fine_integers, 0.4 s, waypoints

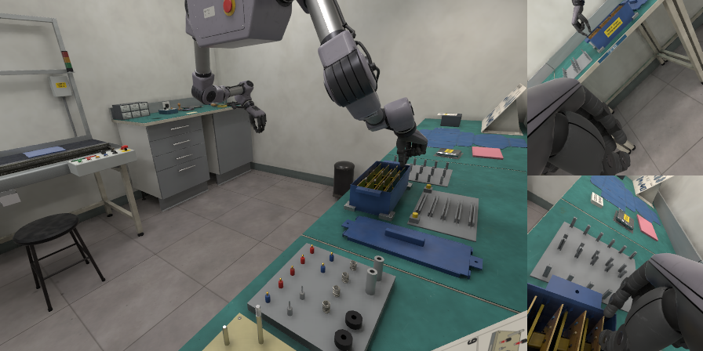R 322 -450 103, 5 0 -100, 97 -24 5, 5, tips 15 32 124, 22 61 126, 5 44 74, -11 40 66, -27 38 60. L 408 324 133, 5 -9 -99, 10 99 -9, 8, tips 15 -35 124, 21 -58 125, 5 -58 125, -11 -40 66, -27 -38 59. Base. Camera -670 -659 427, 69 62 -36, 65 -76 -6
32194,-45017,10347,24449,19237,605,505,1508,3241,12437,2171,6142,12593,500,4351,7425,-1130,4006,6605,-2703,3756,5953,40751,32415,13322,1558,30830,-1415,794,1497,-3544,12416,2146,-5846,12497,500,-5831,12544,-1132,-4013,6564,-2705,-3763,5923,0,0,0

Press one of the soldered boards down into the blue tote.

32200,-45017,10047,24448,19202,652,116,1506,3491,12307,2147,5577,12439,500,4353,7307,-1131,3907,6588,-2704,3759,5839,40747,32409,13320,1558,30831,-1420,801,1471,-3586,12421,2128,-5853,12496,500,-5836,12542,-1138,-4012,6573,-2757,-3752,5877,-1,0,-2
